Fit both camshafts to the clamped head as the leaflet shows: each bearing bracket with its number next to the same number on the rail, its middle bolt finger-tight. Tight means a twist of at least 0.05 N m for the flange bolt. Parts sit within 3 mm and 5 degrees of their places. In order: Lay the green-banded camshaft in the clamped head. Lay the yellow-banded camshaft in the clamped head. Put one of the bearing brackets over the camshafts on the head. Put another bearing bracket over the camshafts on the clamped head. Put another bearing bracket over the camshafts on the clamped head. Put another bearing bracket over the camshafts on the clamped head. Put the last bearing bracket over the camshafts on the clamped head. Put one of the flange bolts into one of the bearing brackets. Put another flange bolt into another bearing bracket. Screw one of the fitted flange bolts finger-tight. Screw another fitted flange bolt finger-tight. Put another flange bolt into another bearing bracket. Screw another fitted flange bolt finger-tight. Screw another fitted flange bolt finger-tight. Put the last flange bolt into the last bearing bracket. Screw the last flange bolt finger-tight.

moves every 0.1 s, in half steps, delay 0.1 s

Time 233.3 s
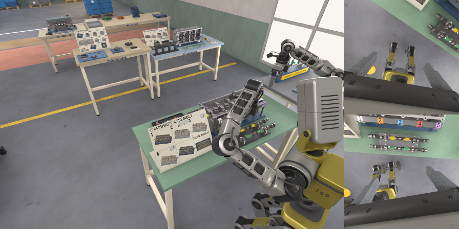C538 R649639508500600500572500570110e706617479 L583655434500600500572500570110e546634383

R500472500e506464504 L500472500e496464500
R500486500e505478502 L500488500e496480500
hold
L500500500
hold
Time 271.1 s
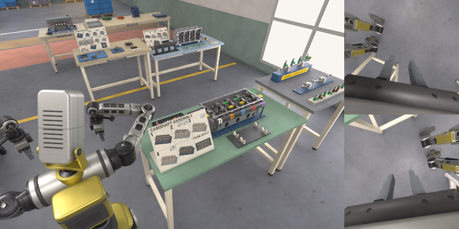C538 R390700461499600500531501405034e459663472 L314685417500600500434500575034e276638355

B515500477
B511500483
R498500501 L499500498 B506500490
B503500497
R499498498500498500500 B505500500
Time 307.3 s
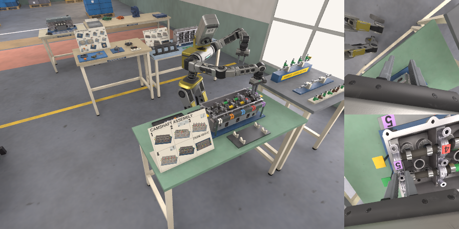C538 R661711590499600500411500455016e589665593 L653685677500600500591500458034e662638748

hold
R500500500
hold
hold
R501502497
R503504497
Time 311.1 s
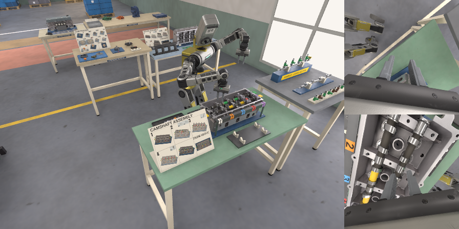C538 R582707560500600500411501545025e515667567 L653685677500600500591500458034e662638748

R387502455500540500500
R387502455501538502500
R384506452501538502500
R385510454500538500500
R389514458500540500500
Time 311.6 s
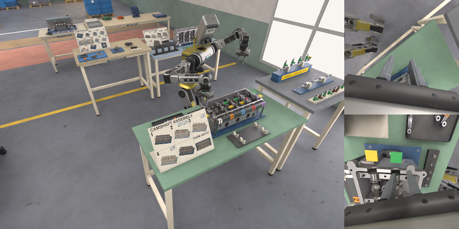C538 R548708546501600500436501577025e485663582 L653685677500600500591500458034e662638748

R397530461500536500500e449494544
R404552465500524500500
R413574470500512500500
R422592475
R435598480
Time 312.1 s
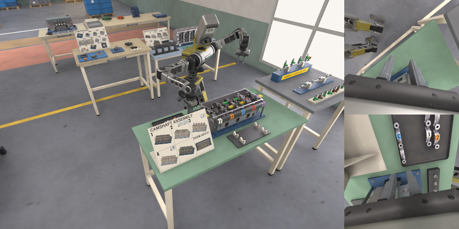C538 R525721538501600500452500588025e476662590 L653685677500600500591500458034e663637748

R448596485
R465582489e504508494
R484560494
R497536497
R498516501
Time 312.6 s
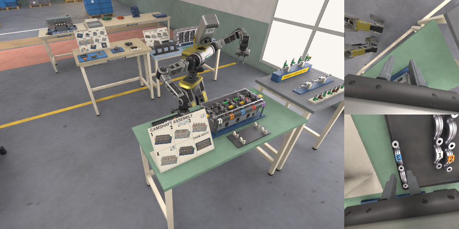C538 R514744535501600500452500588025e476662590 L653685677500600500591500458034e663637748

hold
hold
hold
R498518496501502502500
R498538494501504502500
R499542494
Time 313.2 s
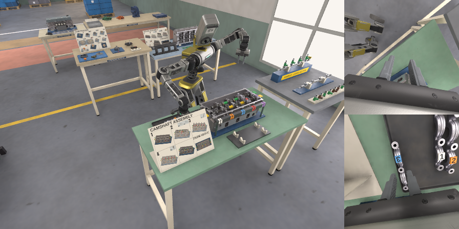C538 R514747534500600500453500588025e478663589 L653685677500600500591500458034e663637748

R500534496
R501518497
R500506500
hold
hold
R500500500500500500476
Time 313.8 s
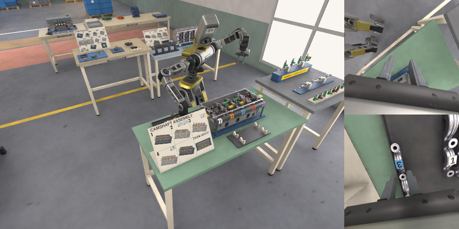C538 R514753534500600500454500589025e480663587 L653685677500600500591500458034e663637748

hold
hold
hold
R500494500
R500472500
R503446501
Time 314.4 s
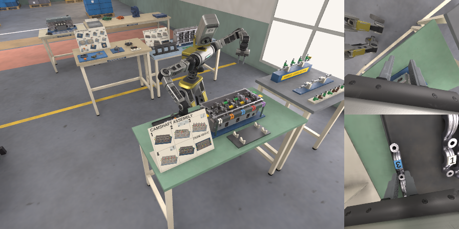C538 R514752534500600500453500589016e479663588 L653685677500600500591500458034e663637748

R503422503
R503404503e478496525
R508390503e483500520
R517382504500500500500e491500510
R529380507
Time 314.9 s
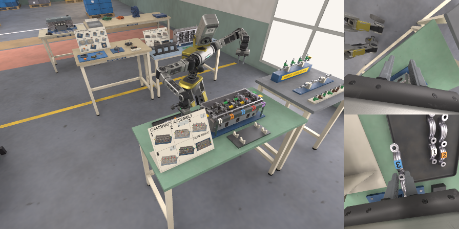C538 R516727534500600500454500589016e474662593 L653685677500600500591500458034e663637748

R545386513500496500500
R570412522501476502500
R592440528501456502500
R608470530502446499500
R615490531502444499500
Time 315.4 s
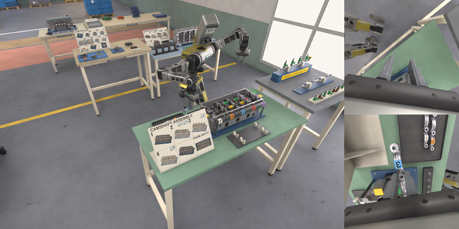C538 R533703540499600499435500576016e481662585 L653685677500600500591500458034e663637748

R617500535500442500500
R616502537500442500500
R618502541502444499500
R620502542502444499500
R619502539499444498500
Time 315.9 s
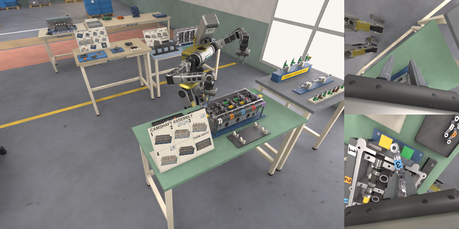C538 R565703550499600500405499532016e502666572 L653685677500600500591500458034e663637748

R617502535499444498500
R616500537499444498500
R618498541500446500500e610500482
R615496540500448500500
R608496534499450498500
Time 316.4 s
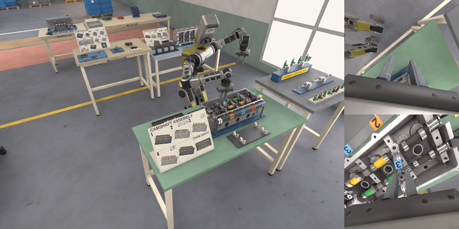C538 R597703560499600500402499480016e531667566 L653685677500600500591500458034e662638748

R580510525499460498500
R552522515500474500500
R527532506500488500500
R512534502
R503522501
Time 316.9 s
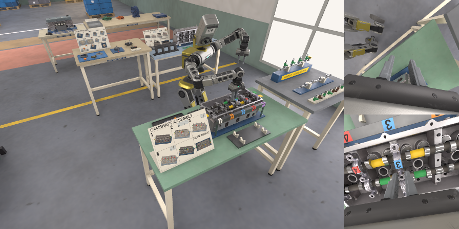C538 R614708565500600500411499455016e543670567 L653685677500600500591500458034e662638748

hold
hold
R497502499500498500500
R497504499
R500508500500498500500
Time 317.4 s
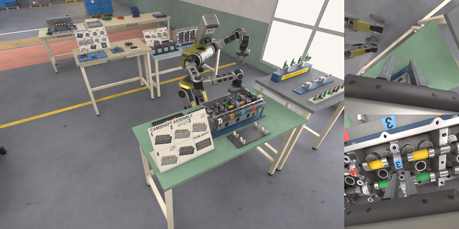C538 R614710565500600500411500454016e543670567 L653685677500600500591500458034e662638748

R502510499
R502510499
R500510500
R500514500
R500512500
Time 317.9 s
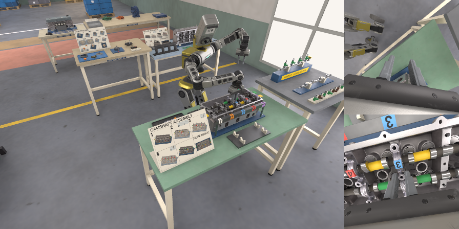C538 R614713565500600500411500454016e543671567 L653685677500600500591500458034e662638748

R500506500
hold
hold
R500500500500500500500
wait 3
R500500500500500500515
R500500500500500500509
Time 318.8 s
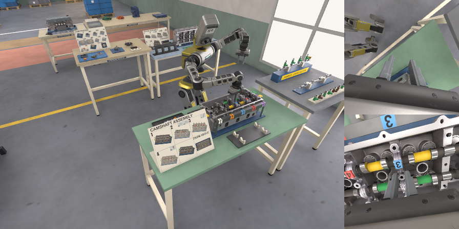C538 R614713565500600500411500454019e543671567 L653685677500600500591500458034e662638748

hold
hold
R498490501
R494462501
R471446499500506500500
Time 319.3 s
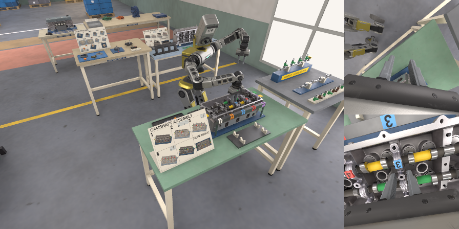C538 R613712565500600500411500454025e543670566 L653685677500600500591500458034e662638748

R426460490500524500500
R392482481502538499500
R379496482502542499500
R379500486500542500500
R377504487501542502500
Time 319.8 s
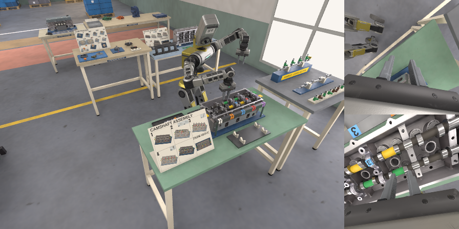C538 R590704562501600500402501479025e517668567 L653685677500600500591500458034e662638748

R374506486501542502500
R374508486501540502500
R377508487501540502500
R380508488500542500500
R381508486500542500500
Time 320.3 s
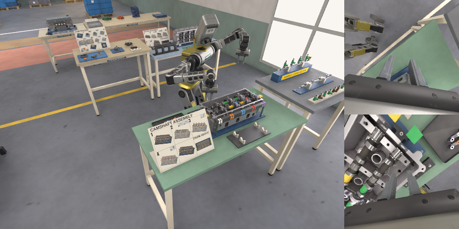C538 R556706558500600500402500518025e485663582 L653685677500600500591500458034e662638748

R378508485501540502500e420484578
R378512485503540501500e430490580
R383524485502542499500e441488580
R385540486500544500500e454486572
R389558489499544503500e463490566
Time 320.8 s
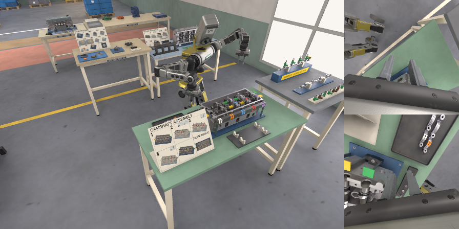C538 R524711554501600500416501555025e467659603 L653685677500600500591500458034e662638748

R396572490498542501500e473494555
R404580489500542500500e481500541
R417582488500540500500e489506524
R431586490501534502500e494510511
R448580496499526503500
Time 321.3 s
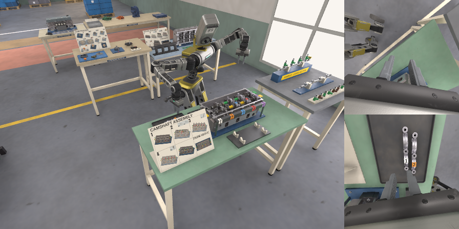C538 R498731552501600500444500583025e463660612 L653685677500600500591500458034e663638748

R473562498498514501500
R490542502
R498518501
R500504500
hold
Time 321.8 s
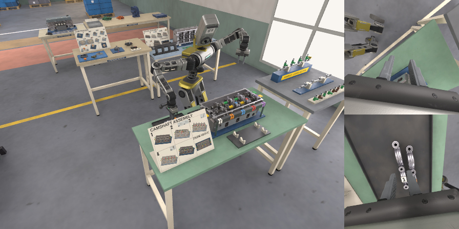C538 R492744551500600500451500587025e463661611 L653685677500600500591500458034e663637748

hold
R501522497
R500544496
R499548498500502500500e507516482
R499540503e504514490
R499522503500500500500
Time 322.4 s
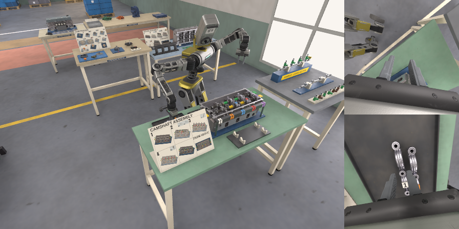C538 R492752551500600500452500588025e464663608 L653685677500600500591500458034e663638748

hold
hold
R500500500500500500476
hold
hold
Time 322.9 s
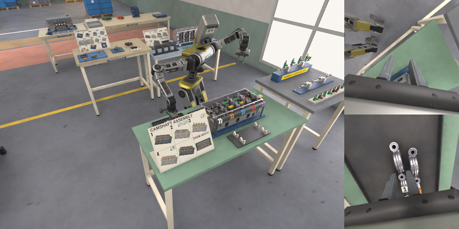C538 R492754551500600500452500588015e465663608 L653685677500600500591500458034e663638748

hold
R500496500
R502472499
R506446498500504500500
R523428497500518500500
R545418494502534499500e499492503
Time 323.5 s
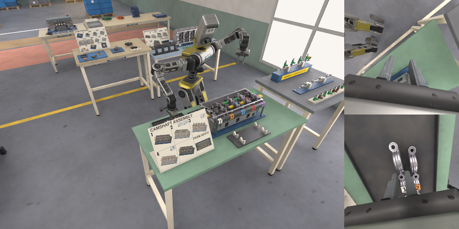C538 R493746551500600500454500589016e464660610 L653685677500600500591500458034e662638748

R565412494502550499500e506496489
R576406494500558500500e512494477
R581402491501560502500e516496467
R583402486500562500500e525502452
R587412485500564500500
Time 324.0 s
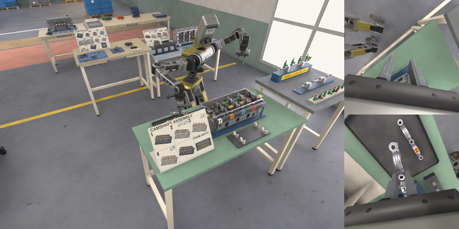C538 R512720549500600500502500600016e467660603 L653684677500600500591500458034e663637748

R594424486500564500500
R603442487500564500500
R610456483500564500500
R618476480500564500500
R622492481499564498500
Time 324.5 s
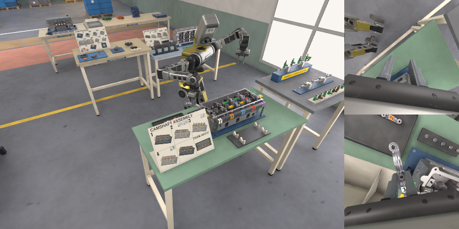C538 R540703545500600500558500581016e484662583 L653685677500600500591500458034e663637748

R616498481499558498500
R600500485499552498500
R570514492500538500500
R542528497500522500500
R519536498499510498500
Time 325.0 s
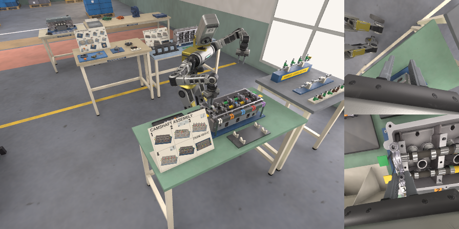C538 R564704541500600500587500549016e501666572 L654685677500600500591500458034e663637748

R506536499
R500524500
hold
hold
hold
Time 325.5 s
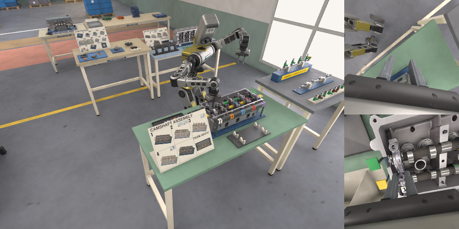C538 R567711541501600500589499545016e502667572 L653685677500600500591500458034e663637748

R498500501
R494502501
R494504501
R498506501
R500508500
R498510501
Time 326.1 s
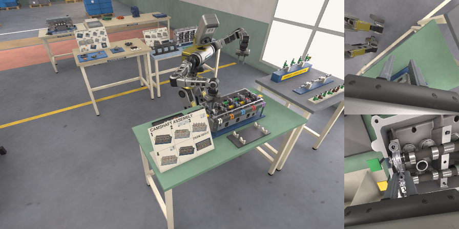C538 R566712541501600500589499545016e501667572 L653685677500600500591500458034e663637748

R498510501
R497508499
hold
hold
R499500498499500503514
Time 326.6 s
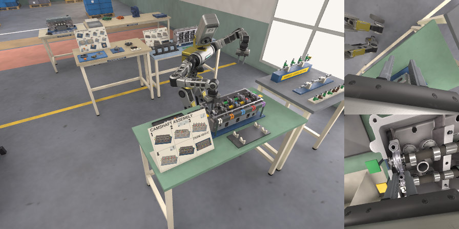C538 R566714541501600500589499545016e501667572 L654685677500600500591500458034e663637748

R499500498499500503509
hold
hold
R500496500
R496470502
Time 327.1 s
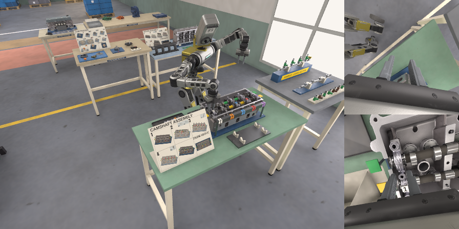C538 R566714541500600500589500545025e501667572 L653685677500600500591500458034e663637748

R487444505500496500500
R452452514500474500500
R414476522500452500500
R391498529500442500500e406480560
R386510533500438500500e405482573
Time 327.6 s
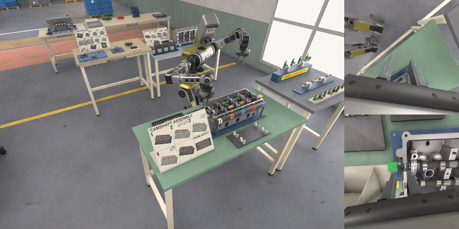C538 R549705545500600499572501569025e487663580 L653685677500600500591500458034e663638748

R386514529500436500500e413480581
R387518525500436500500e423480585
R392526527503436501500e436484584
R399536528501436502500e448490581
R403548526500436500500e456494580
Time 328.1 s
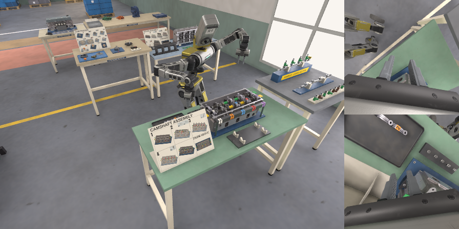C538 R519712553500600499520501598025e467659603 L653685677500600500591500458034e662638748

R404558526500436500500e463496577
R408570524501436502500e472500566
R414580522501436502500e480506554
R426584516500442500500e487508540
R443580514500452500500e491512525
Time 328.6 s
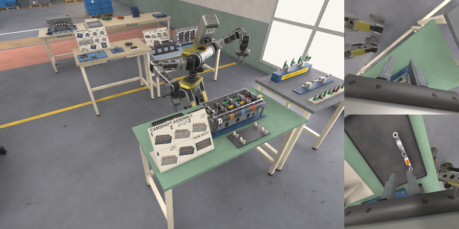C538 R497729559500600500468500595025e461659618 L653685677500600500591500458034e663637748

R465564509500472500500
R484548504500490500500
R494528502
hold
hold
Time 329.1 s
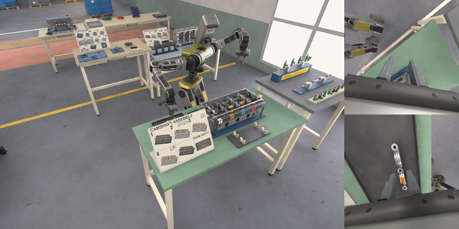C538 R491743560500600500452500588025e460661620 L653685677500600500591500458034e663638748

hold
R504522498500502500500
R507546495501504502500
R505550496e506518478
R504538498
R500520500
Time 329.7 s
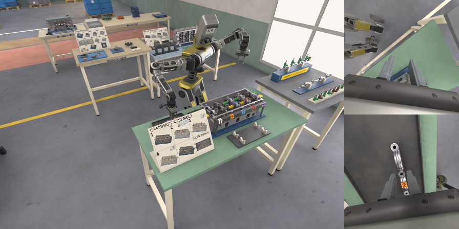C538 R492751560500600500453499588025e461664616 L653685677500600500591500458034e662638748

hold
hold
hold
R500500500500500500476
hold
hold
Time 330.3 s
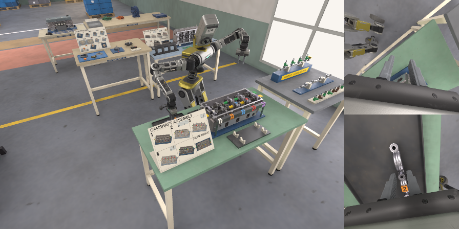C538 R492753560500600500453500588016e461664616 L653685677500600500591500458034e662638748

hold
R502488499
R502464499499500498500
R513442499499508498500
R530426498500518500500e498490510
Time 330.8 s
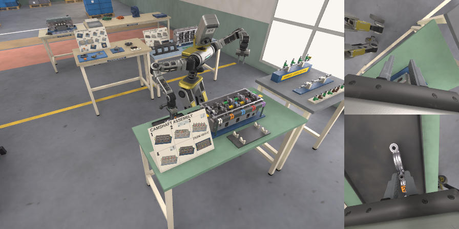C538 R492749559500600500453500588016e461663617 L653685677500600500591500458034e662638748

R549416497500530500500
R559408495500540500500
R567400493502544499500
R571398494502546499500e513496464
R574404495500548500500e519502453
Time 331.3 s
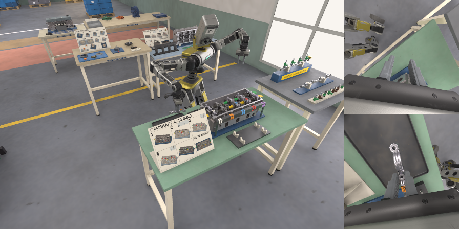C538 R507723558500600500485500599016e462659613 L653685677500600500591500458034e662638748

R580412494500550500500e524500444
R591430494500550500500e536500430
R602450494500550500500e548506419
R612468492502550499500
R620484490502548499500
